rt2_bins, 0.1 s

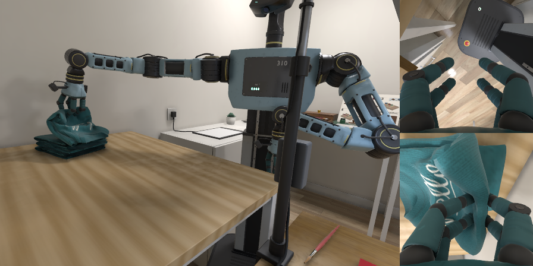R 325 -734 984, -2 -22 -98, -10 -97 22, 1, tips 17 7 127, 19 24 130, -19 25 131, -19 8 125. L 167 54 807, 0 0 -100, -94 -34 0, 35, tips 19 26 131, 19 -26 131, -19 -25 131, -19 25 131. Base. Camera 987 20 1114, -93 -31 -21, -32 95 4

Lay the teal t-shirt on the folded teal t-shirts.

0 128 125 124 128 128 128 255 128 128 128 128 128 128 128 128 128 128 128 128 128 128 128 128 128 128 176 128 128 128 128 128 128 128 128 128 128 128 128 128 128 128
